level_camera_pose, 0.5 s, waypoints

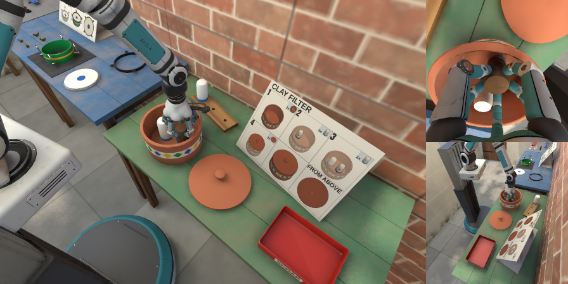R -120 680 605, 0 100 0, -91 0 -42, 45, tips 0 -30 146, 28 -9 146, 18 25 145, -17 26 146, -30 -9 147. Base. Camera 805, 0 78 62, 100 0 0
R470670401500600500409500458045t500500500i500500500m500500500r500500500l500500500 B500500500

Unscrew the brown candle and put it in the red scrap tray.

R470637402500600500409500458030t500525487i466508479m480477483r518467477l536513477
